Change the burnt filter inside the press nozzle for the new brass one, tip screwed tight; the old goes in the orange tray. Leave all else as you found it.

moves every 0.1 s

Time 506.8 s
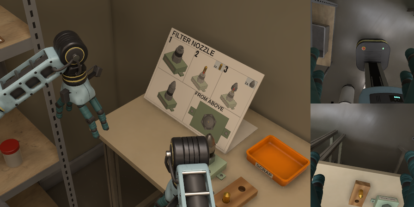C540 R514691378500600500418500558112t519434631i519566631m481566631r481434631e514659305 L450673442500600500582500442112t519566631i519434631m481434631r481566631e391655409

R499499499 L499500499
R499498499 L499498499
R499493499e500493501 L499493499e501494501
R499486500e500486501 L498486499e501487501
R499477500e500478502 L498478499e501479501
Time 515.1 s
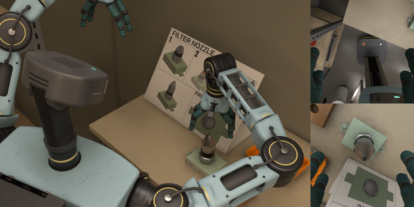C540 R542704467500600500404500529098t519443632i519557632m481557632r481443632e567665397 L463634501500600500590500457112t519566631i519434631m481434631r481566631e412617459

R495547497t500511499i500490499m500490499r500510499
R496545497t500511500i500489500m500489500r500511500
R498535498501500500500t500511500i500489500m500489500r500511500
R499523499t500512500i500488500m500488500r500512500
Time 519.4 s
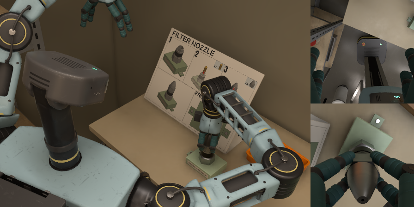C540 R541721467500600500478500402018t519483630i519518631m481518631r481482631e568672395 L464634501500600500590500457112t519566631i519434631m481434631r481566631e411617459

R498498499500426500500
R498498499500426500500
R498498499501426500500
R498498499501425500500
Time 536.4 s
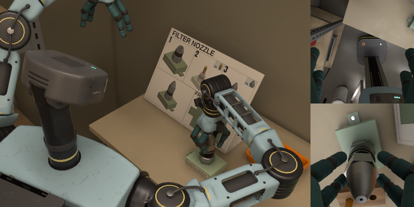C540 R541720467500600500592500538040t518472631i519528631m481528631r481472631e568672395 L463634501500600500590500457112t519566631i519434631m481434631r481566631e411616459

R499499499500570500500
R499499499500570500500
R499499499500570500500e499497501
R499499499500570500500
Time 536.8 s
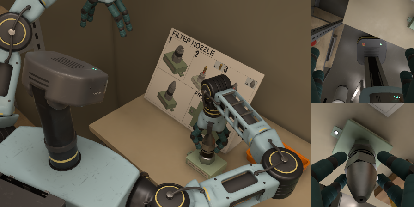C540 R541720466500600499593500463040t518472631i519528631m481528631r481472631e568672395 L464634501500600500590500457112t519566631i519434631m481434631r481566631e411617459

R499499499500570499500
R499499499500570499500
R499500499500569500500
R499500500500569500500
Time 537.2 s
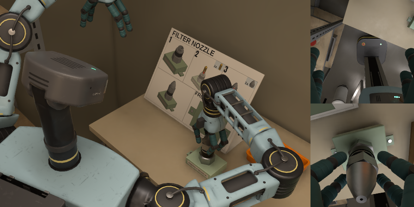C540 R541720466500600500541500409040t518472631i519528631m481528631r481472631e568671395 L463634501500600500590500457112t519566631i519434631m481434631r481566631e412617459

R499500499500570500500
R499499499500570500500
R499499499500570500500
R499499499500570500500e499498502
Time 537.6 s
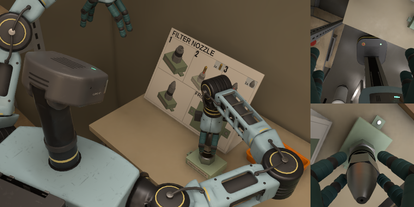C540 R541720466499600500466500406040t518472631i519528631m481528631r481472631e569672395 L463634501500600500590500457112t519566631i519434631m481434631r481566631e412617459

R499499500500570500500
R499499500500569500500
R499500499500569500500
R499500499500570500500
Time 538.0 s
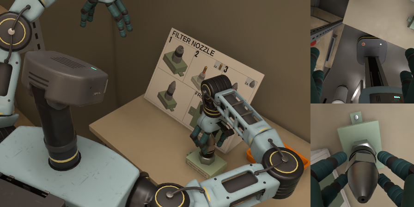C540 R541720466500600500410500456040t518472631i519528631m481528631r481472631e569672395 L463634501500600500590500457112t519566631i519434631m481434631r481566631e411617459

R499499499500570500500e499499502
R499499499500570500500
R499499499500565500500t500505500i500495500m500496500r500504500
R499500499500558500500
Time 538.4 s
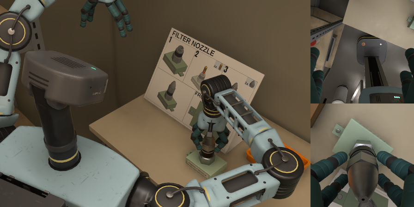C540 R541720466500600500404500529036t518474631i519526631m481527631r481473631e569671395 L463634501500600500590500457112t519566631i519434631m481434631r481566631e411617459

R499500499500544501500t500505500i500495500m500496500r500504500
R499499500500527501500t500505500i500494500m500496500r500504500
Rt500505500i500495500m500496500r500504500
Rt500505500i500495500m500496500r500504500
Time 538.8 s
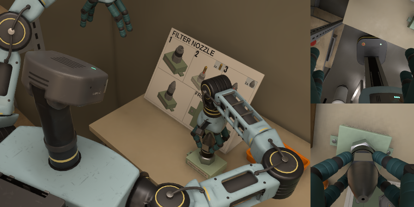C540 R541720467500600500417499556026t518479631i519521631m481523631r481477631e569672395 L463634501500600500590500457112t519566631i519434631m481434631r481566631e411617459

Rt500505500i500499500m500496501r500504501
Rt500500499m500496500r500504500
Rt500500499i500500499m500501500r500504500
R499500499t500507498i500491497m500492498r500507498
R499500499500497499500t500517494i500476490m500478491r500521491
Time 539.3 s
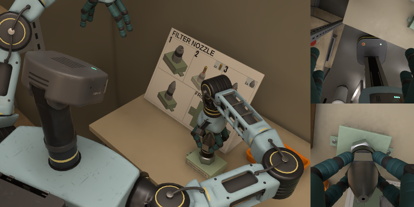C540 R541720466500600500418499557023t518481631i519521631m481520631r481481631e569672395 L464634501500600500590500457112t519566631i519434631m481434631r481566631e411617459

R499499499500480499500t500523490i500467484m500468484r500531484
R499499499500461500500e499497501
R499499499500445500500t500520491i500468484r500529485
R499499499500436500500t500521490i500467482m500468483r500530483
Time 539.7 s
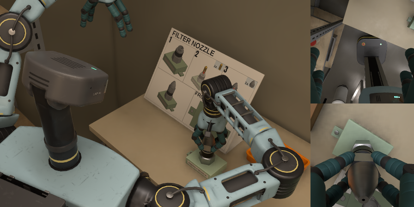C540 R541720467500600500404500527020t519483630i519519631m481518631r481483630e569671395 L464634501500600500590500457112t519566631i519434631m481434631r481566631e411617459

R499499499500433500500t500524489i500463479m500465480r500534481
R499499499500431500500t499526487i500460475m500462476r500537477
R499499499500430499500t499527486i500458474m500460475r500539475
R499499499500430499500
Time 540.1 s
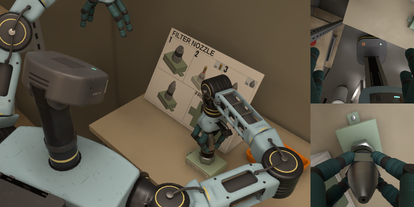C540 R541720467499600500416499446019t519484630i519519631m481518631r481483630e569672395 L463634501500600500590500457112t519566631i519434631m481434631r481566631e412617459

R499499499500430499500
R499499498500430500500e499498502
R500499498500430500500
R500499498501430500500
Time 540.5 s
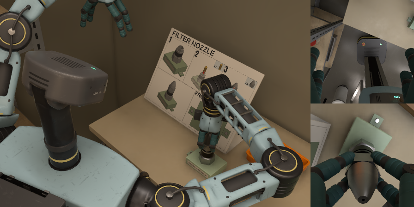C540 R541720467500600499477499403019t519484630i519519631m481518631r481483630e568671395 L463634502500600500590500457112t519566631i519434631m481434631r481566631e411617459

R500499498501430500500
R500499498501430500500
R500499499500430500500
R500499499500430500500
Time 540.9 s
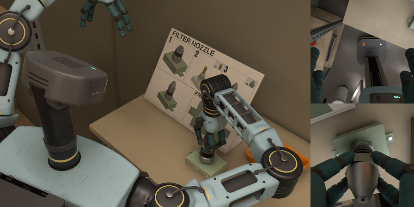C540 R541720467500600499551500414019t519483630i519519631m481517631r481483630e568672395 L463634501500600500590500457112t519566631i519434631m481434631r481566631e411617459

R500499499500431500500
R500499499501431500500
R500499499501430500500e499498501
R500499499501430500500
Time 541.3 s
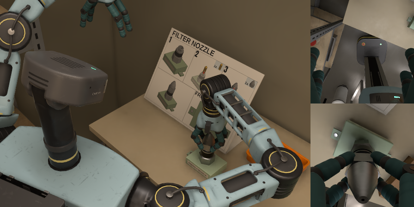C540 R541720466500600500596500474019t519483630i519519631m481517631r481483630e568672395 L463634501500600500590500457112t519566631i519434631m481434631r481566631e411617459

R500499499500430500500
R500499499500430500500
R500499499500430500500
R500499499500430500500
